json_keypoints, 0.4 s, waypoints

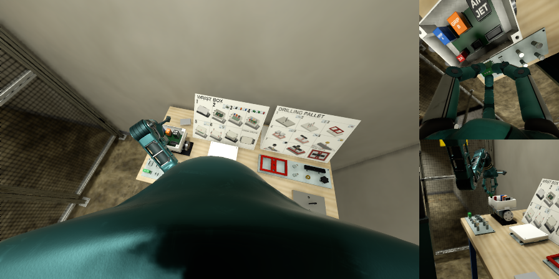R 411 265 186, -1 0 -100, -96 -27 1, 14, tips 0 -16 152, 12 7 151, -13 8 152. Base. Camera 93 1 853, 45 1 -89, 1 -100 0
{"arm": {"points": [412.0, 265.1, 306.4, 427.4, 269.4, 186.3, 394.6, 260.3, 186.5], "thumb": [0.0, -16.2, 151.6], "index": [12.4, 7.1, 151.0], "middle": [-13.4, 7.8, 151.8]}, "base": [0.0, 0.0, 0.000]}

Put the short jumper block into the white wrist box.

{"arm": {"points": [453.7, 262.3, 281.4, 463.3, 264.5, 161.4, 444.1, 258.8, 161.4], "thumb": [0.0, -3.2, 145.6], "index": [-0.6, -0.9, 144.0], "middle": [1.6, -3.3, 142.7]}}
